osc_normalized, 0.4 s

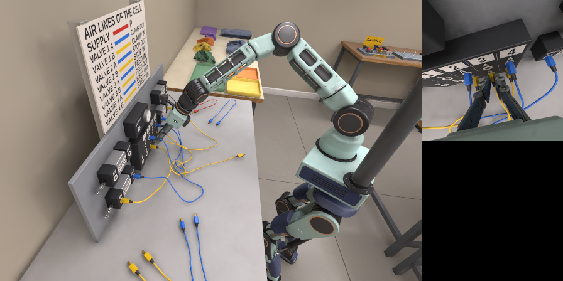R 626 374 78, 45 30 -84, 57 -82 0, 13. Base. Camera 2 850 692, 46 -63 -62, -76 -64 8

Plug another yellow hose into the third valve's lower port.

[-0.002, -0.002, -0.002, 0.000, 0.000, 0.000, 0.63, 0.000, 0.000, 0.000]
